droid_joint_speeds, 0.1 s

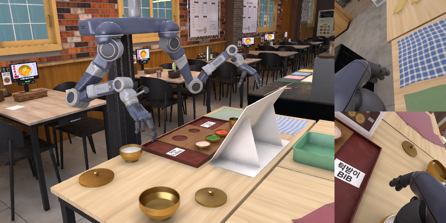R joints -37 -36 38 134 11 -68 17, 319 -252 103, 0 0 -100, 99 -11 0, 96, tips 15 -12 123, 24 105 124, 6 106 125, -10 40 66, -22 39 60. L joints 67 35 -15 93 27 -92 -22, 408 550 183, 0 0 -100, -94 -35 0, 96, tips 15 12 123, 21 -106 124, 4 -106 125, -13 -107 122, -28 -104 102. Torso joints 634. Base. Camera 1167 -1057 547, -64 72 -28, 75 66 -4

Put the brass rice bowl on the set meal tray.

[0.25, -0.45, 0.38, -0.15, 0.68, 0.45, -0.37, 0.00, 0.000, 0.000, 0.000, 0.000, 0.000, 0.000, 0.000, 0.000, 0.000, 0.000, 0.000, 0.000, 0.000, 0.000, 0.000, 0.00, 0.00, 0.00, 0.00, 0.00, 0.00, 0.00, 0.00, 0.000, 0.000, 0.000, 0.000, 0.000, 0.000, 0.000, 0.000, 0.000, 0.000, 0.000, 0.000, 0.000, 0.000, 0.000, -0.001, 0.000, 0.000, 0.00]
